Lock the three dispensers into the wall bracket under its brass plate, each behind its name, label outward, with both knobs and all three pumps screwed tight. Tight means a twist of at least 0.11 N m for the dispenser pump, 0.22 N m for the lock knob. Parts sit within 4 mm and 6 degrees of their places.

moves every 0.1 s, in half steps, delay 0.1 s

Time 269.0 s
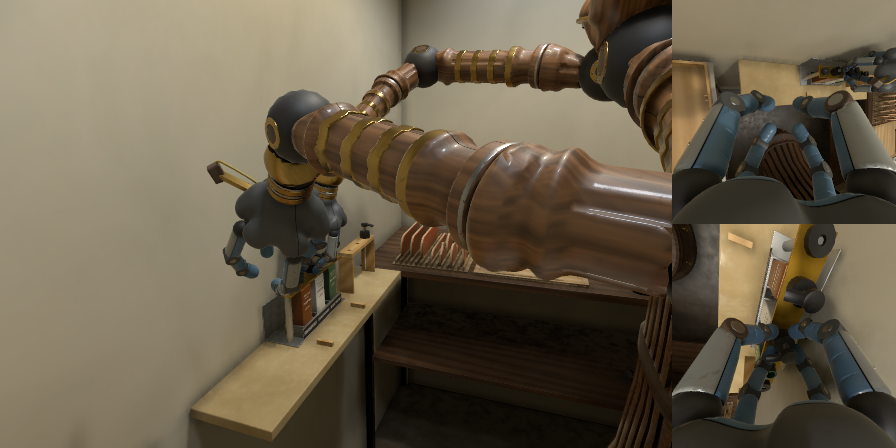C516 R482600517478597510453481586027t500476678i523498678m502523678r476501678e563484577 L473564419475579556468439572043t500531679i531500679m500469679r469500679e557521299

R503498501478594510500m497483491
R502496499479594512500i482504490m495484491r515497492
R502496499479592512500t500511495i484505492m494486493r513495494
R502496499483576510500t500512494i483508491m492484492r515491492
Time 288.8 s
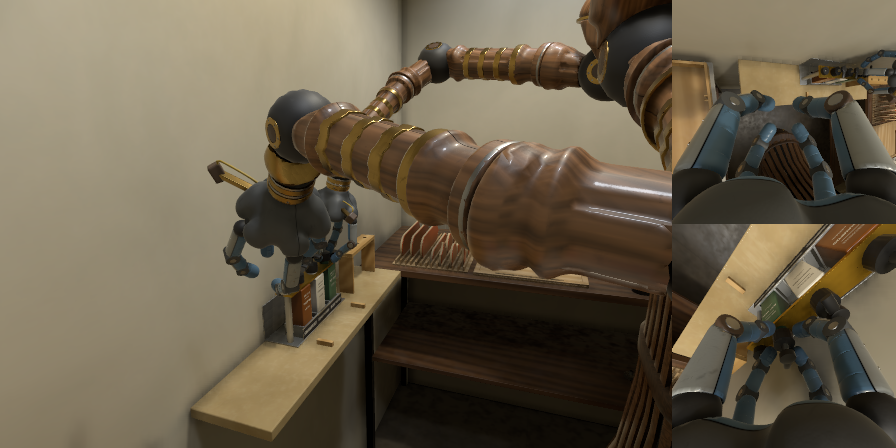C516 R490599534477597510408475529040t500470679i529501678m500529678r471500678e574480588 L473564419475579556468439572043t500531679i531500679m500469679r469500679e557521299

R503500501515434493500t500504500i495500500m500496500r505500500
R503500501507472497500t500501500i498500499m500498499r503500499
R503500501496520502500t500506497i491500496m500491496r510500495
R503500501485564507500t500509495i487500493m500486493r514500492
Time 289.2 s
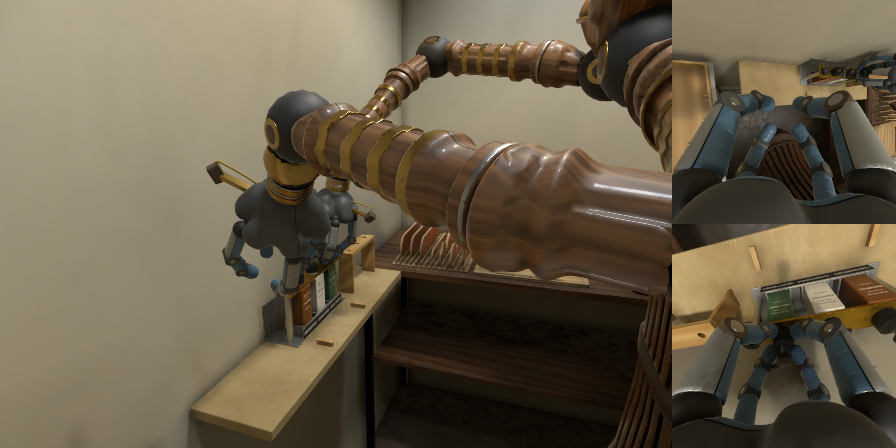C516 R489600534478597510404480483031t500474679i525500678m500525678r475500679e572477586 L473564419475579556468439572043t500531679i531500679m500469679r469500679e557521299

R503498501480588509500t500510495i486500493m500486493r515500493e508532514
R503498501478592510500t500510495i485500492m499485492r515499492
R503498501478592510500t500511494i483501491m499483491r516499492
R503498501478592510500
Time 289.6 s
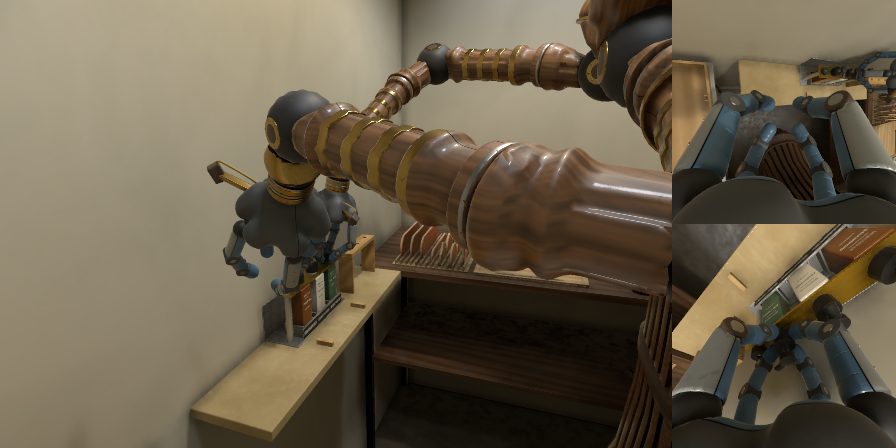C516 R490600534478597510415476547027t500476678i524499678m501523678r478501677e574483589 L473564419475579556468439572043t500531679i531500679m500469679r469500679e557521299

R502498499479592512500i482501490m497484491r514499493
R502496499479592512500t500511495
R502496499479592512500
R502496499479592512500t500508497i486501493m497489495r509498497
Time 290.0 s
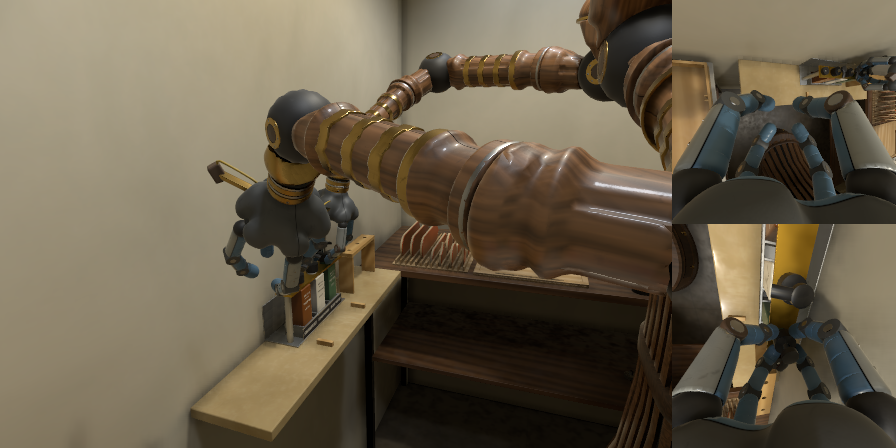C516 R490600534479597510469483594026t500476678i524499678m502522677r479501676e576489591 L473564419475579556468439572043t500531679i531500679m500469679r469500679e557521299

R500496500477594512500t500502499i496501498m499497499r503500499
R500496500480590513500t500500499i500500499m500501500r499500500
R500498500487560510500t500498499i501500499m500502500r499500500
R500498500t500498499i501500499m500502500r498500500
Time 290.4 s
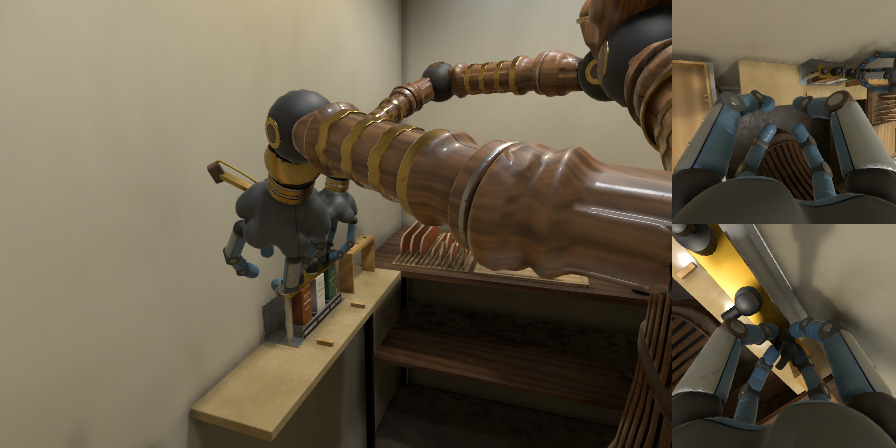C516 R490599534479597510530497595028t500476678i526499679m502523678r478501676e577494592 L473564419475579556468439572043t500531679i531500679m500469679r469500679e557521299

R503498501506470499500t500497500i502500500m500502500r498499500
R503498501515428493500i503500500m500503500r498499500
R503498501520412491500r498499500
R503498501520408491500i501500500
